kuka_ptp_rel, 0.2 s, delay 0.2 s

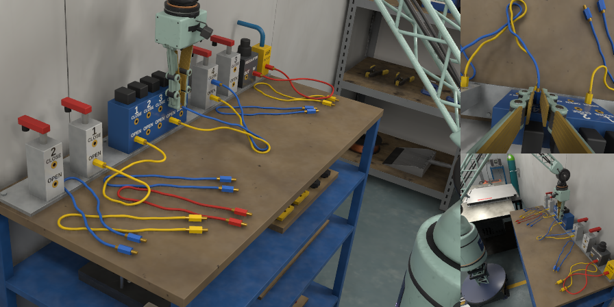R joints 10 42 90 0 48 -10, 864 -144 114, 0 0 -100, 0 100 0, 15. Torso joints 128. Base. Camera -28 1145 823, 42 -77 -48, -85 -52 9

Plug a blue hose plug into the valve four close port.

PTP_REL {A1 -0.01, A2 -0.05, A3 0.12, A4 0.00, A5 -0.20, A6 0.02}
GRIP(30.6)
